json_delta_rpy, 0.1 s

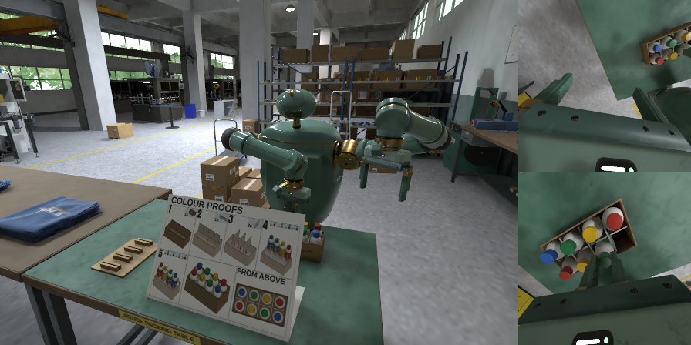R 408 136 969, 0 0 -100, -4 -100 0, 22. L 422 416 1140, 0 0 -100, -39 -92 0, 110. Base. Camera 1215 505 1432, -80 -51 -31, -53 85 -1

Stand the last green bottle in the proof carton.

{"right": {"position": {"x": -0.4, "y": -0.1, "z": -2.6}, "grip": 0.15}}
